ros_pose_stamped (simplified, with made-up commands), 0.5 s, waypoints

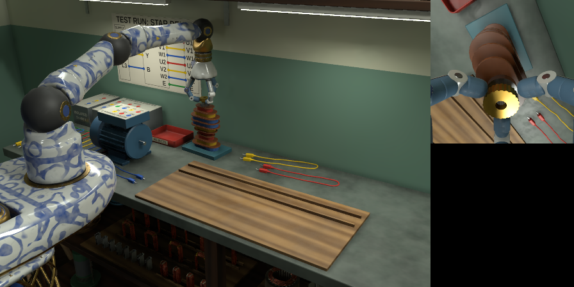R 690 16 189, 0 1 -100, 51 -86 0, 34, tips 0 -25 132, 22 13 132, -22 12 132. Base. Camera -527 -944 693, 73 55 -39, 59 -80 -3
pose: {position: {x: 0.6901, y: 0.0161, z: 0.1892}, orientation: {x: -0.965, y: -0.262, z: -0.003, w: 0.002}}
gripper: {position: 0.0344}
thumb: {thumb_x: 0.0000, thumb_y: -0.0250, thumb_z: 0.1320}
index: {index_x: 0.0217, index_y: 0.0128, index_z: 0.1322}
middle: {middle_x: -0.0222, middle_y: 0.0124, middle_z: 0.1319}
base: {forward: 0.0000, left: 0.0000, turn_left: 0.000}

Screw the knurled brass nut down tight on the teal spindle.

pose: {position: {x: 0.6897, y: 0.0168, z: 0.1891}, orientation: {x: -0.680, y: -0.734, z: -0.001, w: 0.003}}
gripper: {position: 0.0339}
thumb: {thumb_x: 0.0000, thumb_y: -0.0245, thumb_z: 0.1319}
index: {index_x: 0.0211, index_y: 0.0125, index_z: 0.1322}
middle: {middle_x: -0.0213, middle_y: 0.0122, middle_z: 0.1317}
base: {forward: 0.0000, left: 0.0001, turn_left: 0.000}
